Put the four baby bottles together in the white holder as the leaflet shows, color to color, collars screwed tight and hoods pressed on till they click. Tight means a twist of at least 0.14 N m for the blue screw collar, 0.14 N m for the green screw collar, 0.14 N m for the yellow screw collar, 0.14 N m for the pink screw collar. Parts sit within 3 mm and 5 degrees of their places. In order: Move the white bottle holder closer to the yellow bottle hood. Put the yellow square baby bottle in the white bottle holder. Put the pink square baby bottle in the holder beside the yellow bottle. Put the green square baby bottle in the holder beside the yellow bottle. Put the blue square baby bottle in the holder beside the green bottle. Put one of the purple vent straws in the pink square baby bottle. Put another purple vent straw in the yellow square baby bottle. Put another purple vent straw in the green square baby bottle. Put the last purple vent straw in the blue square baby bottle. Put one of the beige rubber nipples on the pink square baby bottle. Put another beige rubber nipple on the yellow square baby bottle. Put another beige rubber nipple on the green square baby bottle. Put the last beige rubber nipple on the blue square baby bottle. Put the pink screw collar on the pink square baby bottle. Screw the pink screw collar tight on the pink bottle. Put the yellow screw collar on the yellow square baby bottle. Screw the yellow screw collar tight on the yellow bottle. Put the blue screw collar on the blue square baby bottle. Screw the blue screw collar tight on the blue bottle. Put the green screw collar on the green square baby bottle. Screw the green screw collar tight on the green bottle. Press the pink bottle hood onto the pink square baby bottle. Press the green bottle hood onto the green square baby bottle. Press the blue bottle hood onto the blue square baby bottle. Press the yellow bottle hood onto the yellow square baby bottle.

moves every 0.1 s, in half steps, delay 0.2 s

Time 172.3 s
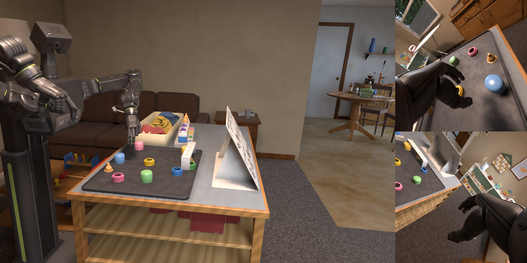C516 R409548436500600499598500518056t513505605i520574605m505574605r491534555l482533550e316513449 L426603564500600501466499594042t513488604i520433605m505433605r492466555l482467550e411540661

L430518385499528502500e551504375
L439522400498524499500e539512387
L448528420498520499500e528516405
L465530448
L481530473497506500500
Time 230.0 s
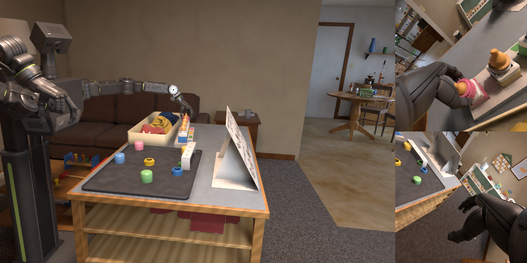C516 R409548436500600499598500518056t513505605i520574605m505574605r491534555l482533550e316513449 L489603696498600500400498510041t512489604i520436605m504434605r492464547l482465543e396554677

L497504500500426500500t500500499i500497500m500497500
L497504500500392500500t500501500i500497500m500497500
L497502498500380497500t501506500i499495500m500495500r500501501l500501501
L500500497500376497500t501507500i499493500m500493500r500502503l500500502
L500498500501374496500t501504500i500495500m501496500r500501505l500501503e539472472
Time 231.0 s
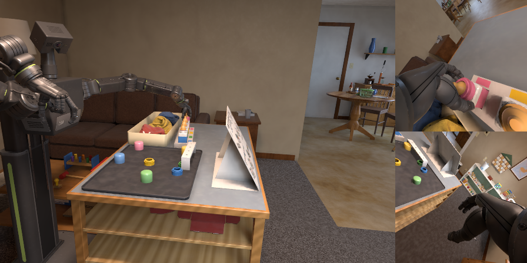C516 R409548436500600499598500518056t513505605i520574605m505574605r491534555l482533550e316513449 L489604697501600498455499411058t512496604i520426606m505425605r492466552l482467548e401547673

Lt500488500i500511500m500512500
Lt500493500i500507500m500508500
L496502499500500503500t501494499i500500499m500501499
L496502499500538503500t502484498i499504499m499505498r500500498l500500498e472480534
L498504499500578500500t502474495i499509499m499510497l501500498
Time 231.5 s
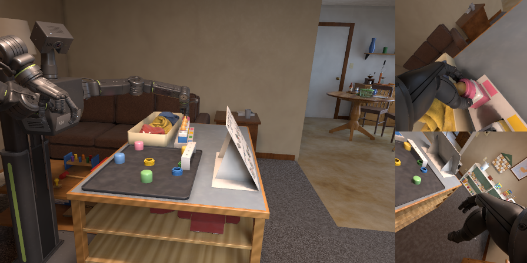C516 R409548436500600499598500518056t513505605i520574605m505574605r491534555l482533550e316513449 L489604697501600500500500400043t512490605i520434606m506433606r492466555l482468550e413550660

L497504500500608500500t502477495i499510499m500512497r500500497l501500498
L496504499498622499500t501475494i499514498m500515496l501500498
L496504499498626499500r500500498
L497504500498628499500r500500498l500500498e437510552
L497502500498628499500r500500498l500500498
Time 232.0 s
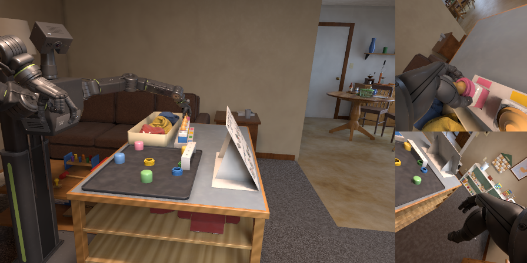C516 R409548436500600499598500518056t513505605i520574605m505574605r491534555l482533550e316513449 L489604696499600500436499423041t513487604i520434605m505433605r492466552l483468547e399548675

L499502502498628499500
L499502502500626497500t500475494r499500498l500499498
L500502503498620496500t500481496i499510499m500511498r500500499
L499502502498586496500t500493499i500503500m500504500l500500501
L500502500498542496500t500501500i500499500m500499500r500500501
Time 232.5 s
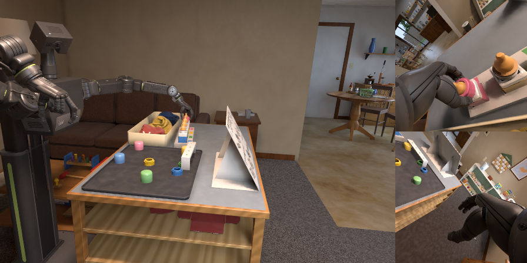C516 R409548436500600499598500518056t513505605i520574605m505574605r491534555l482533550e316513449 L489604697498600500400498502041t513487605i520434605m505433605r492467549l482467544e396553677

L498504499500478497500i500498500m500498500r500500501
L497502500500426500500t500501500i500498500m500498500
L497502500500394500500t500501500i500497500m500497500e464464523
L498500499500382497500t500506500i500495500m500495500r500500501
L500500497501376496500t500507500i500494500m500495500r500500503l500500501
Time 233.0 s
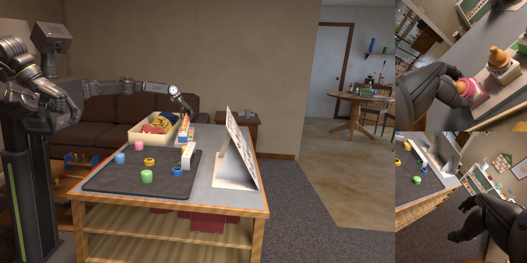C516 R409548436500600499598500518056t513505605i520574605m505574605r491534555l482533550e316513449 L489604697498600500400498496046t513490605i521431605m505431605r492467550l482467546e396553677

L500500500501374496500t499505500i500496500l500500503e535470471
L500498503502372497500t499501500r499500503
L499496504504372498500r499500503l500500502
L498496503503372500500r500500502l500500502
L497498500503380500500t500498500i499503500m501503500
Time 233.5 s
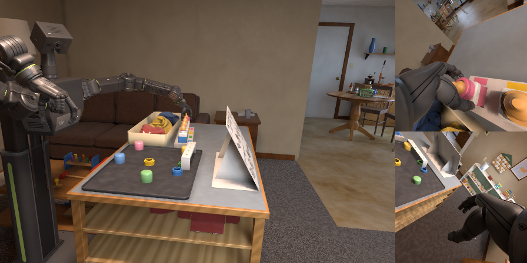C516 R409548436500600499598500518056t513505605i520574605m505574605r491534555l482533550e316513449 L489605697500600498439498420057t512496605i520426605m505426605r492467553l482467548e398547675

L496500495502412501500t500492500i499508500m501508500
Lt500489500i500512500m500512500
Lt500489500i500510500m500510500
L496502499500494500500t501497500i500499500m500500499
Lt502487498i499503499m500504498r500499498l500500498
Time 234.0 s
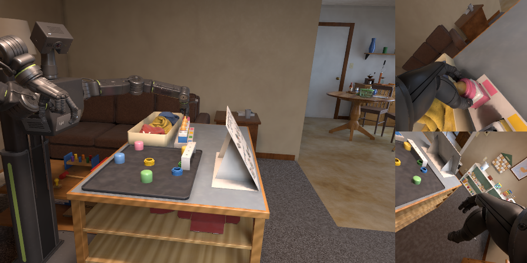C516 R410548436500600499598500518056t513505605i520574605m505574605r491534555l482533550e316513449 L489604697501600500500500400043t512490605i520434606m505434606r492467555l482467550e414550659

L497504500500498500500t503477495i499508498m499509497r500500497l501500498
Lt502477495i499511498m499511497
L497502500t502475494i499515498m500515497r500500498l501499498
Lr500500498
Lr500500498l500500498
